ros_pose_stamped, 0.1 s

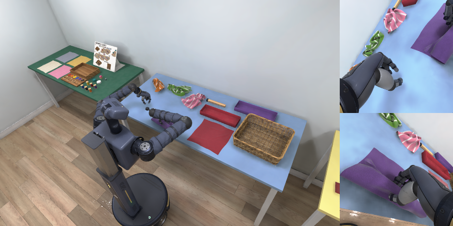R 498 0 42, -2 1 -100, 99 -13 -2, 27, tips 16 20 125, 21 62 126, 3 60 126, -12 58 121, -28 55 109. L 571 249 102, -7 4 -100, -85 51 8, 10, tips 15 -29 124, 15 -65 125, 6 -43 74, -10 -40 66, -21 -39 59. Base. Camera -409 -896 1336, 54 49 -69, 59 -80 -10
right_pose: {position: {x: 0.4983, y: 0.0000, z: 0.0415}, orientation: {x: -0.751, y: -0.660, z: 0.002, w: 0.009}}
right_gripper: {position: 0.0265}
right_thumb: {thumb_x: 0.0160, thumb_y: 0.0199, thumb_z: 0.1247}
right_index: {index_x: 0.0215, index_y: 0.0623, index_z: 0.1261}
right_middle: {middle_x: 0.0033, middle_y: 0.0605, middle_z: 0.1263}
right_ring: {ring_x: -0.0125, ring_y: 0.0582, ring_z: 0.1215}
right_little: {little_x: -0.0279, little_y: 0.0552, little_z: 0.1094}
left_pose: {position: {x: 0.5713, y: 0.2493, z: 0.1021}, orientation: {x: 0.493, y: -0.869, z: -0.036, w: 0.021}}
left_gripper: {position: 0.0103}
left_thumb: {thumb_x: 0.0149, thumb_y: -0.0287, thumb_z: 0.1242}
left_index: {index_x: 0.0151, index_y: -0.0648, index_z: 0.1250}
left_middle: {middle_x: 0.0064, middle_y: -0.0433, middle_z: 0.0740}
left_ring: {ring_x: -0.0099, ring_y: -0.0401, ring_z: 0.0659}
left_little: {little_x: -0.0210, little_y: -0.0389, little_z: 0.0595}
base: {forward: 0.0000, left: 0.0000, turn_left: 0.000}

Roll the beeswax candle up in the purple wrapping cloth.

right_pose: {position: {x: 0.4947, y: -0.0004, z: 0.0414}, orientation: {x: -0.739, y: -0.672, z: 0.033, w: 0.046}}
right_gripper: {position: 0.0120}
right_thumb: {thumb_x: 0.0159, thumb_y: 0.0375, thumb_z: 0.1211}
right_index: {index_x: 0.0209, index_y: 0.0525, index_z: 0.1231}
right_middle: {middle_x: 0.0037, middle_y: 0.0545, middle_z: 0.1239}
right_ring: {ring_x: -0.0123, ring_y: 0.0568, ring_z: 0.1209}
right_little: {little_x: -0.0279, little_y: 0.0549, little_z: 0.1093}
left_pose: {position: {x: 0.5711, y: 0.2492, z: 0.1020}, orientation: {x: 0.493, y: -0.869, z: -0.036, w: 0.021}}
left_gripper: {position: 0.0104}
left_thumb: {thumb_x: 0.0148, thumb_y: -0.0289, thumb_z: 0.1242}
left_index: {index_x: 0.0148, index_y: -0.0649, index_z: 0.1249}
left_middle: {middle_x: 0.0063, middle_y: -0.0434, middle_z: 0.0743}
left_ring: {ring_x: -0.0100, ring_y: -0.0400, ring_z: 0.0658}
left_little: {little_x: -0.0207, little_y: -0.0388, little_z: 0.0595}
